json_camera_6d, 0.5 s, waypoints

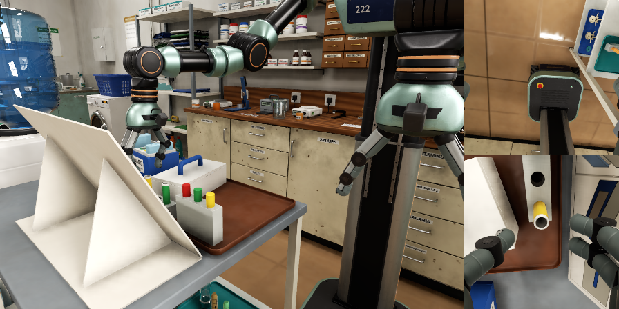R -206 23 716, -4 97 25, -67 16 -73, 48, tips 0 -33 145, 12 32 146, -12 32 147. L 221 58 386, 0 96 28, -80 -17 57, 126, tips 0 75 145, 12 -74 147, -12 -74 147. Base. Camera 1201, 0 -96 -28
{"right": {"position": [-0.206, 0.023, 0.716], "rotation": [0.743, 0.195, -0.640, -0.668, 0.156, -0.728], "gripper": 0.048, "thumb": [0.000, -0.033, 0.145], "index": [0.012, 0.032, 0.146], "middle": [-0.012, 0.032, 0.147]}, "left": {"position": [0.221, 0.058, 0.386], "rotation": [-0.596, 0.225, -0.771, -0.803, -0.166, 0.572], "gripper": 0.126, "thumb": [0.000, 0.075, 0.145], "index": [0.012, -0.074, 0.147], "middle": [-0.012, -0.074, 0.147]}, "base": [0.000, 0.000, 0.000]}

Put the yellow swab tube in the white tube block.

{"right": {"position": [-0.203, 0.053, 0.724], "rotation": [0.743, 0.195, -0.640, -0.668, 0.155, -0.728], "gripper": 0.030, "thumb": [0.000, -0.024, 0.145], "index": [0.012, 0.022, 0.146], "middle": [-0.012, 0.023, 0.147]}, "left": {"position": [0.221, 0.058, 0.385], "rotation": [-0.596, 0.224, -0.771, -0.803, -0.167, 0.572], "gripper": 0.126, "thumb": [0.000, 0.075, 0.145], "index": [0.012, -0.074, 0.147], "middle": [-0.012, -0.074, 0.147]}, "base": [0.000, 0.000, 0.000]}
